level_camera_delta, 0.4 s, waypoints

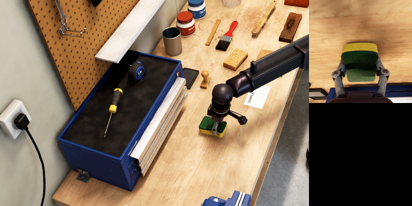R 58 1268 1023, -13 99 6, -44 -1 -90, 49. Camera 1298, -11 73 68, 99 14 0

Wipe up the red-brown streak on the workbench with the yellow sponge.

done
